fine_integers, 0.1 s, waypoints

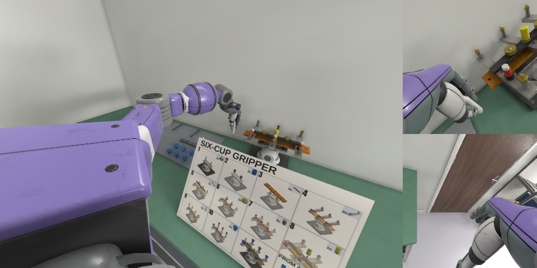R 381 -438 475, 0 0 -100, 98 -18 0, 96, tips 15 -12 123, 21 106 124, 4 106 125, -13 107 122. L 569 568 174, 3 1 -100, -94 -34 -4, 6, tips 15 -37 124, 23 -58 125, 6 -57 125, -10 -43 56. Base. Head 63 32. Camera 127 80 516, 39 76 -52, 89 -45 0
38056,-43806,47524,24087,20157,-40,9600,1500,-1198,12309,2110,10566,12424,397,10619,12530,-1252,10669,12163,56928,56826,17408,-25442,17923,-323,592,1531,-3655,12367,2338,-5786,12491,650,-5707,12508,-1000,-4294,5586,0,0,0,11007,5503

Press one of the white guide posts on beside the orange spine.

38028,-43795,47544,24087,20162,-27,9600,1493,-1193,12310,2112,10562,12425,393,10616,12531,-1256,10666,12164,61923,54788,20176,-25193,18370,-218,0,1628,-4633,12065,2242,-5305,12320,550,-5107,12208,-996,-4202,5639,5,4,-1,10988,5503
